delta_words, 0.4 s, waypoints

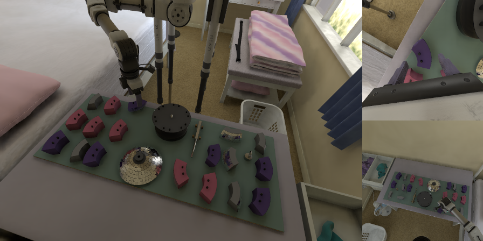R -170 521 559, 0 100 0, 56 0 -83, 78. Base. Camera 604, 5 76 64, 100 -7 0

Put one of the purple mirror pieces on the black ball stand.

R right 2 down 54 near 1 tipaway 0
